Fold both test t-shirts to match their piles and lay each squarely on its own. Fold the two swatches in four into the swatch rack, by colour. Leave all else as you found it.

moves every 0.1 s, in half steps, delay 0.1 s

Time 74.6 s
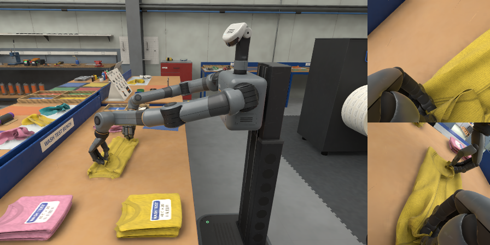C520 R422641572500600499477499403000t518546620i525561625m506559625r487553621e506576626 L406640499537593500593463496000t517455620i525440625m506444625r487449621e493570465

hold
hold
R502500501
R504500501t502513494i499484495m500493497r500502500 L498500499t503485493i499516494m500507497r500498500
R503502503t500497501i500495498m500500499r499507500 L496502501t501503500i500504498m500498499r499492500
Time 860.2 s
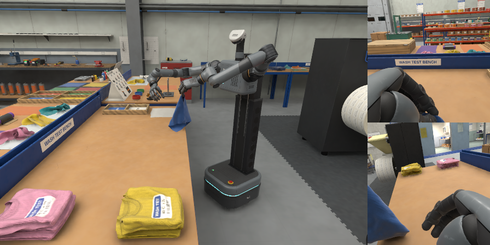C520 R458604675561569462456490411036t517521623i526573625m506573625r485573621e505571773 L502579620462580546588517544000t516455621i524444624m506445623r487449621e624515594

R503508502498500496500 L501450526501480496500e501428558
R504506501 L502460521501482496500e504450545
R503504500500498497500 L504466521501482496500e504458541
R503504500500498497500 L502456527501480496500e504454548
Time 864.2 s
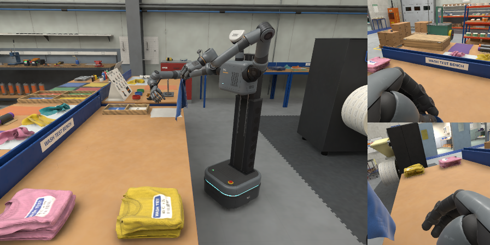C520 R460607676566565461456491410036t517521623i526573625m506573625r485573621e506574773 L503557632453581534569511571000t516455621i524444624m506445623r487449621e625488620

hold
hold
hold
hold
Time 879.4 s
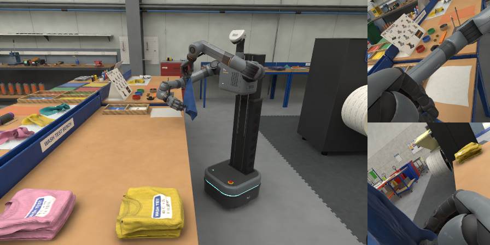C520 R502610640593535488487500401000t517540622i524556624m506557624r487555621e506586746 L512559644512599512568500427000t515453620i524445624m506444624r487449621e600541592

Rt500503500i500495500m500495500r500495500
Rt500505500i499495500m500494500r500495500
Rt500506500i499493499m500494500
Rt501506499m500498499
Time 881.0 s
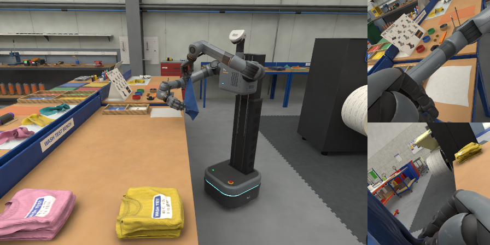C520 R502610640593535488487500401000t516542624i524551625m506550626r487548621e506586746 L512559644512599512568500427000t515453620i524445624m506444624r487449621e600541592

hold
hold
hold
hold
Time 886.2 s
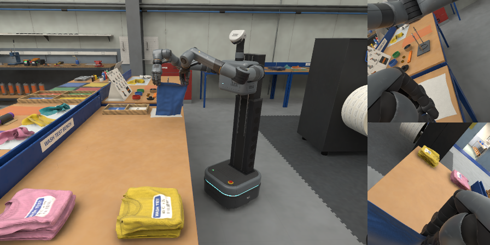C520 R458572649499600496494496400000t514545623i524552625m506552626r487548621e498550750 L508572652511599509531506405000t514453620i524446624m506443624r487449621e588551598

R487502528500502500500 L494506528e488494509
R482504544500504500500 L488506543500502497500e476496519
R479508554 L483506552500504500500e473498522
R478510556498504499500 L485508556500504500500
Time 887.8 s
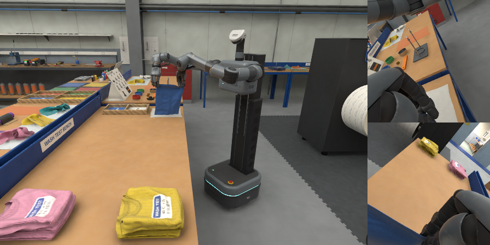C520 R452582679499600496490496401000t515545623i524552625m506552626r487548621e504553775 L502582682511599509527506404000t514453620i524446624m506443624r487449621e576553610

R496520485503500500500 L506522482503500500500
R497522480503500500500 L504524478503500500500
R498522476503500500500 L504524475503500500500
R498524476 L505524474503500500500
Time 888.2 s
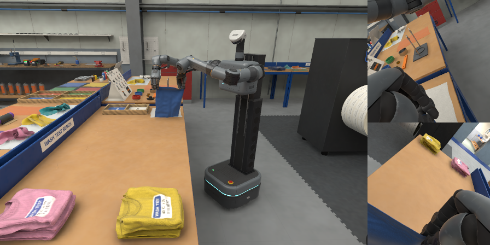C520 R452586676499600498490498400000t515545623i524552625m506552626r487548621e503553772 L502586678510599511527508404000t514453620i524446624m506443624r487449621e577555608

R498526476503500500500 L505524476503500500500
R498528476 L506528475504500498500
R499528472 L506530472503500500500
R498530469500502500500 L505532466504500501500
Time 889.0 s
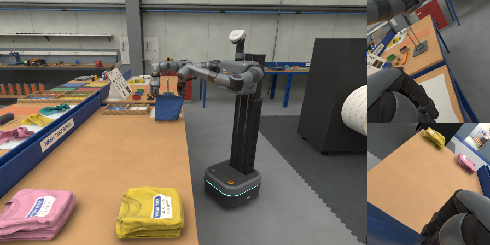C520 R452598664499600501490501400000t515545623i524552625m506552626r487548621e500559762 L502598666509598516527513405000t514453620i524446624m506443624r487449621e584563603

R500530463500502500500 L506536462503500500500
R499530464 L506534462504500501500
R499532464 L505534464e517512490
R499532464502500501500 L505532464503500500500e513508492
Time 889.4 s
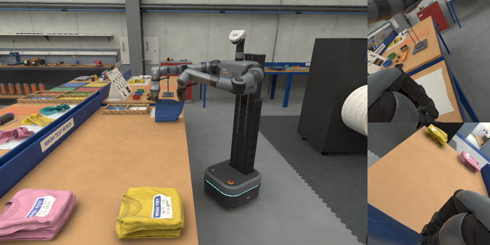C520 R453606655499600502490502401000t515546623i524552625m506552626r487548621e499563753 L503606657508598519527517405000t514453620i524446624m506443624r487449621e588568601

R498532466 L505532464503500500500
R498532463500502500500 L505534464503500500500
R499532462 L506534465503500500500
R498532463497502500500 L506534465503500500500
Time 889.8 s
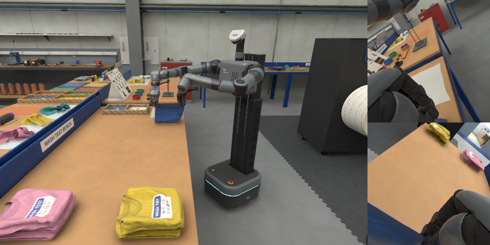C520 R453612648499600503490503401000t515546623i524552626m506552626r487548621e499565747 L503612650507597521526519405000t514453620i524446623m506443624r487449621e589571600

R496532465 L505532464503500500500
R498532466497504500500 L504534465
R498530466 L505534464503500500500
R498530469 L505532464
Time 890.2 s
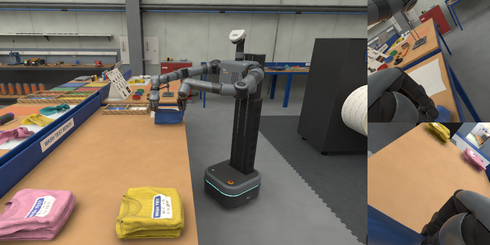C520 R453619640499600502489501401000t515546623i524552626m506552626r487548621e500569740 L503619643507597523526521406000t514453620i524446623m506443624r487449621e591574600

R498528469497502500500 L506530465503500500500
R498528469 L506530465504500498500
R498530469497502500500 L506530465
R498528469497504500500 L507530468503498500500
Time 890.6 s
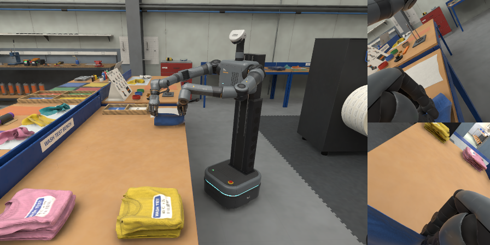C520 R453625633500600500488500401000t515545623i524552626m506552626r487548621e502572732 L503625635506596526526523406000t514453620i524446623m506443624r487449621e591577601

R498526469 L504530468503496500500
R498522469496502502500 L504526468503496500500
R500524470496502502500 L506526469501494498500
R500524473497504500500 L506524469501492498500
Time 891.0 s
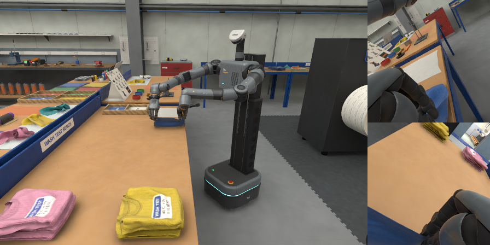C520 R454631626499600498486498401000t515545623i524552626m506552626r487548621e505574724 L504631628505596528528526408000t514453620i524446623m506443624r487449621e591579601

R499522474497504500500 L506524469503492500500e505502496
R499522474496504502500 L504524471502494501500
R499522474 L504524471500494500500
R497518480497502500500 L504518478501494498500
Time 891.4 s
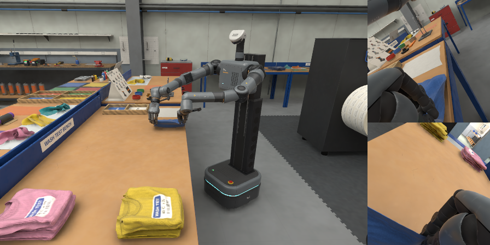C520 R454637620498600496484496401000t515545623i524552626m506552626r487548621e509575715 L504636621503595530533527410000t514453620i524446623m506443624r487449621e592580601

R498512486 L504514485501496498500
R498506496497502500500 L503508492
hold
hold
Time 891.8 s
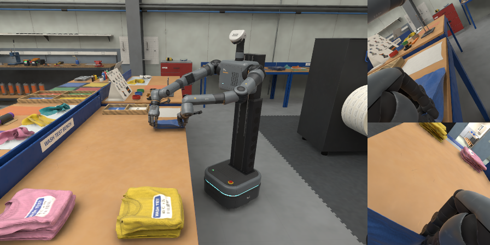C520 R454639617498600495484494402000t515545623i524552625m506552626r487548621e511576712 L504639619502595530535528411000t514453620i524446623m506443624r487449621e592581602

hold
L504502498
hold
hold
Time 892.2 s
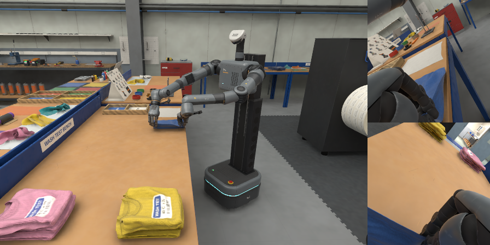C520 R454639617498600494484494402000t515545623i524552625m506552626r487548621e511576713 L504639619502595530535528411000t514453620i524446623m506443624r487449621e592581602

hold
L513500500
L521500498
L520502497
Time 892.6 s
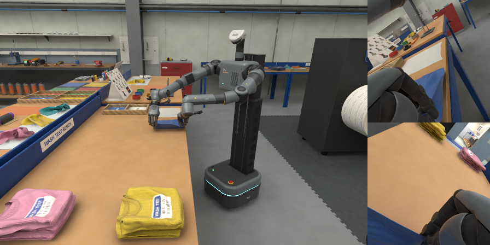C520 R454639617498600494484494402000t515545623i524552625m506552627r487548621e511576713 L505638619502595530535528411000t514453620i524446623m506443624r487449621e592581601

hold
hold
hold
hold
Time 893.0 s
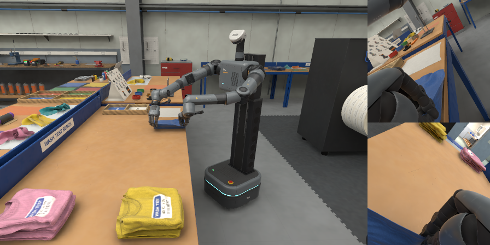C520 R455639617498600494484494402000t515545623i524552625m506552626r487548621e511576713 L506638619501595530535528411000t513453620i524447623m506443624r487448622e595581600

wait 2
Lt506483492i499511495m500507497r500498500
Lt504503500i500496500m500496500r499492500
Lt503524503i502482501m500484500r498482500
Lt503530504i502479501m500486500r498480500
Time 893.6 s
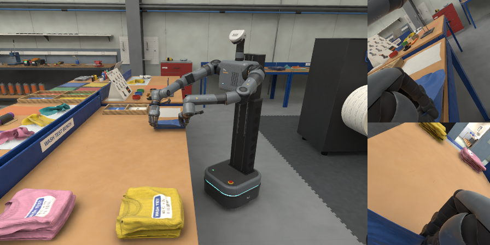C520 R454639617498600494484494402000t515545623i524552625m506552626r487548621e511576713 L506638619501595530535528411000t513453620i524445624m506441624r487445622e595581600

Lt502527502i502481500m500485500r499485499
Lt501513500i501491500m500493500r499491499
Lt500504500i500497500
hold
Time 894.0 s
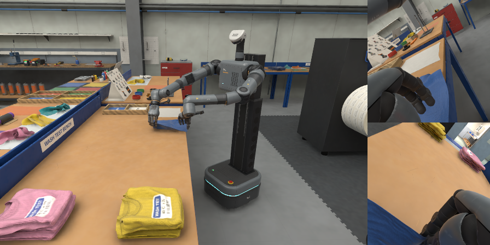C520 R454639617498600494483494402000t515545623i524552625m506552626r487548621e511576712 L507639618502595530535528411043t517483623i526423624m506424624r485425621e595581600

Li500501500
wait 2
L505492496503496502500
L512486491508492503500t500501500i500499500m500499500r500499500
L521482486512486507500
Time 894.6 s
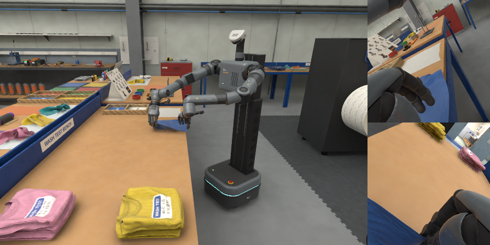C520 R454639617498600494483494402000t515545623i524552625m506552626r487548621e511576712 L508638618501595532537529412044t517484624i526423624m506423624r485423621e598582598

L526482482516482509500i500498500m500498500r500499500
L528488483516482509500r500499500
L528494486516482509500t500501500r500499500
L528498489514482511500
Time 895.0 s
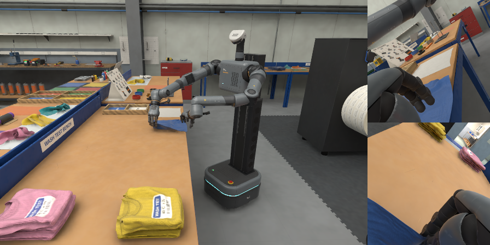C520 R454639617498600494483494402000t515545623i524552625m506552626r487548621e511576712 L512635615492591540544539419046t517485624i526422624m506421624r485422621e607584594

L528500489512482511500t500501500i500499500m500499500r500499500e562510487
L527502490512480511500t500501500
L527504490513480512500t500501500i500499500m500499500r500499500
L527508490513482512500t500501500r500499500
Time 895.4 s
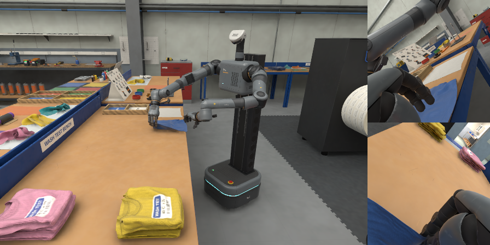C520 R454639617498600494483494402000t515545623i524552625m506552626r487548621e511576712 L518634613478586546552550431048t517486624i526421624m506421624r485421621e621587592

L527508490513482512500t500501500i500499500m500499500r500499500
L528512493513482512500t500501500r500499500
L529514494512482511500t500501500i500499500m500499500r500499500
L522512497508484509500
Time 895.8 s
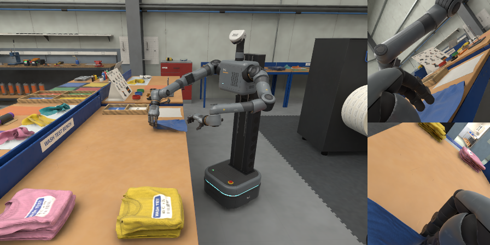C520 R454639617498600494483494402000t515545623i524552625m506552626r487548621e511576712 L523636611464579550555561444050t516486624i527420624m506420624r484420621e633591593

L516508499507488508500
L508506499
hold
hold
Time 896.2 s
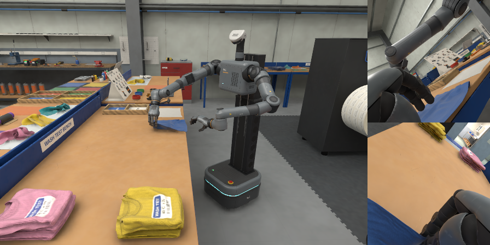C520 R454639617498600494483494402000t515545623i524552625m506552626r487548621e511576712 L527638610455574550556567452051t516487624i527419624m506419624r484419621e640594595

hold
L490504500498498499500t500502500i500498500m500498500r500498500
L476510499t500503500i500497500r500497500
L462516497494496498500t500505500i500496500m500496500r500496500e468502499
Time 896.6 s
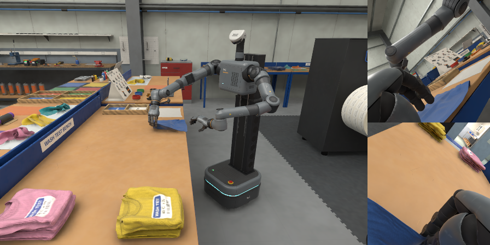C520 R454639617498600494483494402000t515545623i524552625m506552626r487548621e511576712 L526639610455574550557567452052t516487624i527419624m506419624r484419621e640594595

L455520496492494497500t500502500i500498500m500498500r500498500e464498498
L455520496492492497500t500505500i500495500m500495500r500495500
L461518498492492497500t500502500i500498500m500498500r500498500
L466516499491492496500t500506500i501494500m500494500r499494500
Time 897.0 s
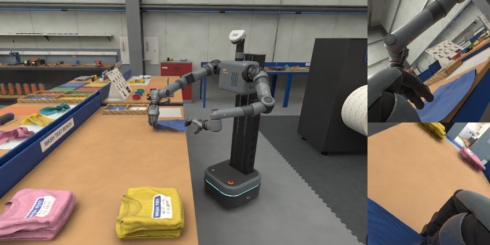C520 R454639617498600494483494402000t515545623i524552625m506552626r487548621e511576713 L517643609455577545560563451060t516491624i527415624m506415624r484415621e632595595

L470514503491492496500t501502500i500498500m500498500r500498500
L474514501t501504500i500496500m500496500r500496500
L478514503497498500500
L483514502
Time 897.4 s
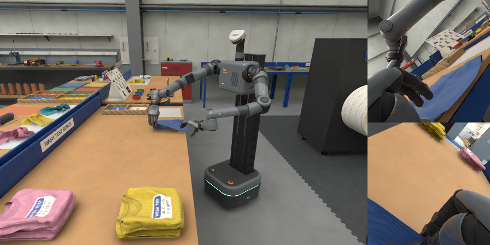C520 R454639617498600494483494402000t515545623i524552625m506552626r487548621e511576713 L510647609455581539564559451070t517496624i528410625m506410624r484410621e625596596

L489514502
L494516501
L499516502
L500516503
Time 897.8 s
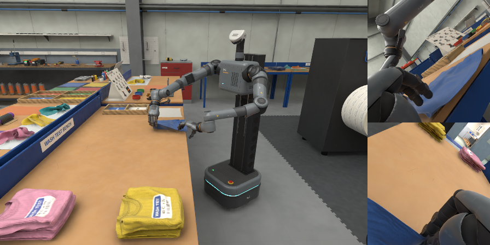C520 R454639617498600494483494402000t515545623i524552625m506552626r487548621e511576713 L507650610455581538564559451072t517497624i528409625m506409624r483409621e623597597

L500516500
L500514500
L500510500
L500506500
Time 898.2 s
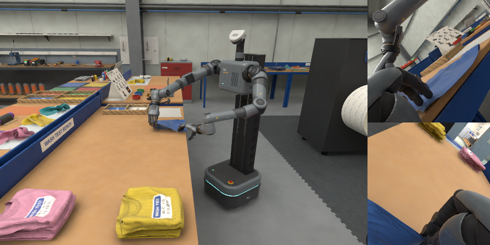C520 R454639617498600494483494402000t515545623i524552625m506552626r487548621e511576713 L507653610455581538564559451072t517497624i528409625m506408624r483409621e622599599

hold
hold
R504500498 L506504502m500502501
R511500498e490498513 L512504501i500501501
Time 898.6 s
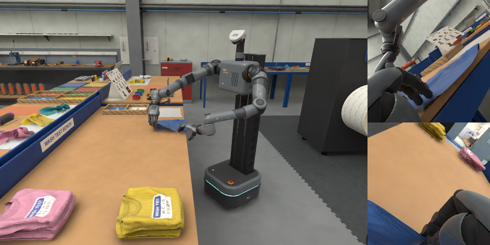C520 R454639617498600494483494402000t515545623i524552625m506552626r487548621e511576712 L507653610454580538564560451073t517497624i528408624m506407624r483409621e622599599

R518500499 L518502499i500502501
R523500500 L523504500
R523502500 L522504501m500504500e520494493
R519500502 L520504500i500503500
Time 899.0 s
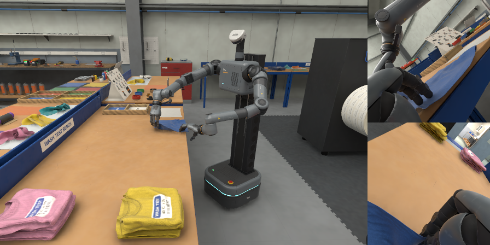C520 R457639617498600494483494402000t515545623i524552625m506552626r487548621e509576717 L511653610454580538564560451074t517498624i528408625m506407625r483409621e626599598

R514500501 L516506502m500504500
R509500502 L513504500i500502500m500503500
R506500499 L509500502t500496500i500501500m500502500r500504500
L506492502t500499500i500501500r500501500
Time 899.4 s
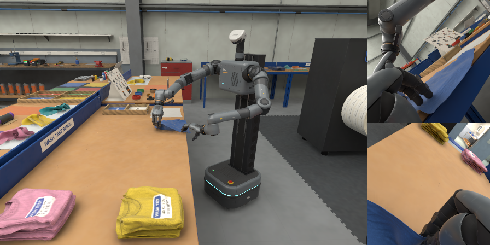C520 R461639617498600494483494402000t515545623i524552625m506552626r487548621e507577720 L514653610454580538564560451073t517498624i528408625m506408625r483409621e629598597

L504480501t500497500i500502500m500501500r500505500
L503472500500500500500t500499500m500502500r500501500
L502482501505500506500t500498500i500501500m500501500r500504500
L500496503510502513500t500491500i500504500m500503500
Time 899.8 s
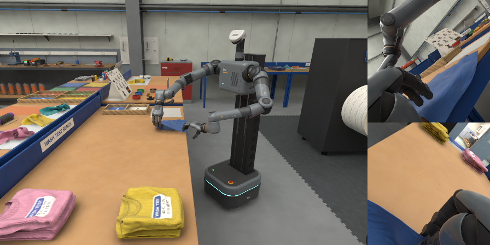C520 R461639617498600494483494402000t515545623i524552625m506552626r487548621e507577720 L515650610454581538564559451069t517495624i527410625m506409625r484412621e631597596

L501508506515502516500t500498500m500504500r500501500
L500512507517502518500t500492500i500505500r500502500
L500512510518502519500t499500500i500501500
L498508513517502518500m500501500r500503500
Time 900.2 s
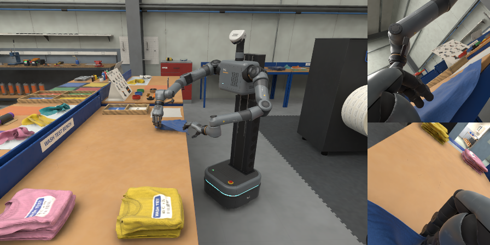C520 R461639617498600494483494402000t515545623i524552625m506552626r487548621e507577720 L515650611447571546556571457059t517490624i527414625m506413625r484415621e630603601

L495506514510502513500t500494500i500504500m500503500e482514517
L490500510t500499500i500502500m500502500r500502500
L486498512502500501500i500501500m500501500r500502500
L485498514t500494499i500504499m500504499r500502500
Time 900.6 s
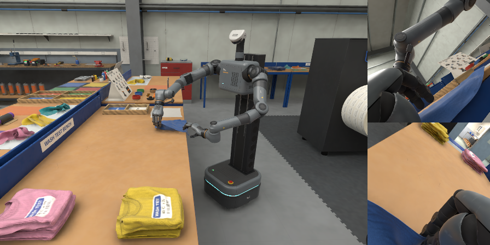C520 R461639617498600494483494402000t515545623i524552625m506552626r487548621e507577720 L513651614441561552548579462053t517486624i527417625m506416625r484417621e627607605

L484498511t500500499i500502500m500502500r500502500
R500500500 L488498506t500497500i500502500m500502500r500505500
L494498505t500503500m500502500r500501500
hold
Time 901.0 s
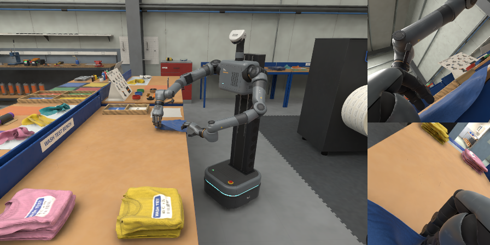C520 R461639617498600494483494402000t515545623i524552625m506552626r487548621e507577720 L510651616441561552549579463049t517484623i527419625m506418625r484420621e625607606

Lt500502500r500498500
hold
L501500498t500501500i500499500m500499500r500498500
L501498496r500499500
L503498492t500503500i500498500m500497500r500497500
